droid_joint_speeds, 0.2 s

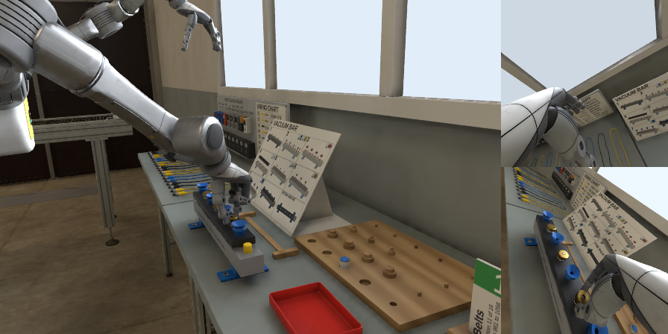R joints 1 103 -35 118 83 -17 2, 475 -525 96, 0 -1 -100, 90 44 0, 12, tips 15 31 133, 17 69 134, 7 48 68, -12 46 60. L joints 111 36 -67 69 -102 90 -124, 674 -28 506, 0 0 -100, -100 0 0, 104, tips 9 10 133, 25 -112 135, 6 -113 135, -11 -113 131. Torso joints 757. Camera 85 -1242 415, 51 82 -24, 84 -54 -5

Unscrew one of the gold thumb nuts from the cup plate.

[0.13, -0.06, 0.11, -0.17, 1.08, -0.29, -1.28, 1.00, 0.000, 0.000, 0.000, 0.000, 0.000, 0.000, 0.000, 0.000, 0.000, 0.000, 0.000, 0.000, 0.00, 0.00, 0.00, 0.01, 0.00, 0.00, 0.01, 0.00, 0.000, 0.000, 0.000, 0.000, 0.000, 0.000, 0.000, 0.000, 0.000, 0.000, 0.000, 0.000, 0.000]
